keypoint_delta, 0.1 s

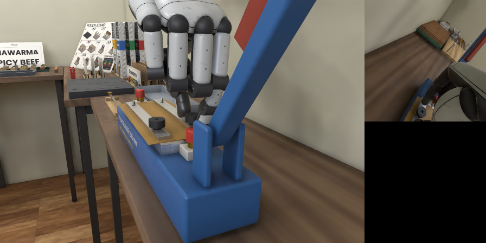R 15 103 377, 1 100 0, 47 0 -88, 18, tips 22 39 177, 22 94 179, 9 62 105, -14 57 93, -30 56 84. Base. Camera 205, 0 31 95, 100 0 0

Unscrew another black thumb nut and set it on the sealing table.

R501500501495501502500501494t500500500i500499500m500500500r500500500l500500500 B500500500
